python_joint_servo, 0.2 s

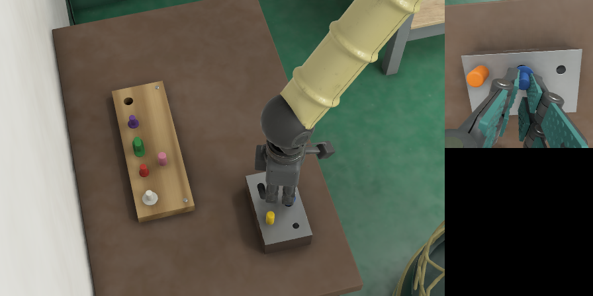R joints 148 -14 27 108 -7 -37 35, 628 98 902, 0 0 -100, 0 100 0, 12. Torso joints 538. Camera 632 761 2097, 8 -53 -85, -99 -13 -2
arm.servo_j([2.582, -0.237, 0.479, 1.892, -0.114, -0.653, 0.613])
arm.gripper.move(0.012)
torso.move(0.538)

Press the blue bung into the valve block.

arm.servo_j([2.580, -0.236, 0.477, 1.892, -0.114, -0.652, 0.612])
arm.gripper.move(0.000)
